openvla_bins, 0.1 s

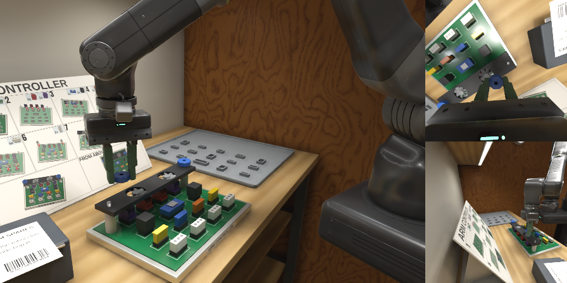R -176 64 596, -4 95 32, -88 12 -46, 29. Base. Camera 375, 4 -95 -32

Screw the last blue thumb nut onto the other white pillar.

126 135 122 128 122 126 45 128 128 128
